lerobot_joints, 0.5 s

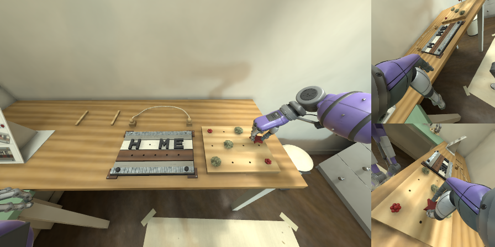R joints 91 62 -78 76 119 -73 -86, 484 -314 61, 0 -1 -100, -1 100 -1, 13, tips 16 27 124, 16 65 125, 7 45 63, -11 42 56. L joints -32 33 72 122 96 -83 -52, 190 458 108, 0 0 -100, -86 50 0, 93, tips 15 8 124, 21 -98 127, 4 -102 125, -12 -103 122. Torso joints 440. Base. Head 0 47. Camera 162 0 500, 69 0 -73, 0 -100 0
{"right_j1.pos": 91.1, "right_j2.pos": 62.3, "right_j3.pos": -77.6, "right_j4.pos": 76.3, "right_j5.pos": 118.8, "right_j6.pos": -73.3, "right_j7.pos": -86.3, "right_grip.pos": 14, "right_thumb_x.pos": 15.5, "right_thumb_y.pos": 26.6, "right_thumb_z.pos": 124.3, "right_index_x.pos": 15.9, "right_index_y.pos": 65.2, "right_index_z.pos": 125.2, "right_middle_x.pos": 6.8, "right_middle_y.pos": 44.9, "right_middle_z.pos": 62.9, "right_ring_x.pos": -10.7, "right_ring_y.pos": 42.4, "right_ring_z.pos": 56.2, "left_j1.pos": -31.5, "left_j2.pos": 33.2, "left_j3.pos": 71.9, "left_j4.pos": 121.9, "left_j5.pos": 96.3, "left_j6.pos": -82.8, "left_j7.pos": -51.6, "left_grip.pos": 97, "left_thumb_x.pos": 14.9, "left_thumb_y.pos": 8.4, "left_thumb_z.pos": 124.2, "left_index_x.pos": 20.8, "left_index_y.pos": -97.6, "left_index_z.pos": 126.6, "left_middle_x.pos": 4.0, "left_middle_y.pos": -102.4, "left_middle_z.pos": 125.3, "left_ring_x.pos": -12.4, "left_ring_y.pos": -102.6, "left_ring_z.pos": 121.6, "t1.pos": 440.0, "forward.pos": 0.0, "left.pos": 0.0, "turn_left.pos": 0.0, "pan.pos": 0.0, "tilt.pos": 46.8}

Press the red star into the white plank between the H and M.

{"right_j1.pos": 91.5, "right_j2.pos": 54.4, "right_j3.pos": -78.9, "right_j4.pos": 89.0, "right_j5.pos": 110.6, "right_j6.pos": -63.8, "right_j7.pos": -66.9, "right_grip.pos": 0, "right_thumb_x.pos": 16.5, "right_thumb_y.pos": 39.5, "right_thumb_z.pos": 121.3, "right_index_x.pos": 17.5, "right_index_y.pos": 52.8, "right_index_z.pos": 121.5, "right_middle_x.pos": 6.8, "right_middle_y.pos": 44.9, "right_middle_z.pos": 62.8, "right_ring_x.pos": -10.7, "right_ring_y.pos": 42.4, "right_ring_z.pos": 56.1, "left_j1.pos": -31.5, "left_j2.pos": 33.2, "left_j3.pos": 71.6, "left_j4.pos": 121.8, "left_j5.pos": 96.1, "left_j6.pos": -82.7, "left_j7.pos": -51.7, "left_grip.pos": 97, "left_thumb_x.pos": 14.7, "left_thumb_y.pos": 8.8, "left_thumb_z.pos": 124.0, "left_index_x.pos": 21.0, "left_index_y.pos": -101.2, "left_index_z.pos": 125.5, "left_middle_x.pos": 4.0, "left_middle_y.pos": -102.6, "left_middle_z.pos": 125.3, "left_ring_x.pos": -12.5, "left_ring_y.pos": -102.9, "left_ring_z.pos": 121.5, "t1.pos": 441.3, "forward.pos": -0.1, "left.pos": 0.2, "turn_left.pos": 0.0, "pan.pos": 0.0, "tilt.pos": 46.8}
